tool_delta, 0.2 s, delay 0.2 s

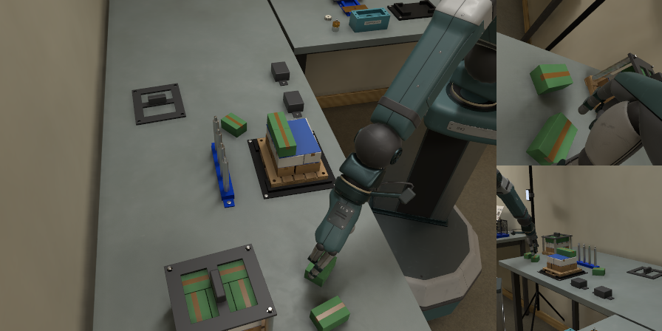R 140 712 439, -12 99 8, -56 0 -83, 50, tips 15 3 124, 15 91 126, 7 44 75. Base. Camera 769, 0 72 69, 100 1 0

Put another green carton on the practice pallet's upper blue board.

R504500529500500500494t500504500i500497500m500500500
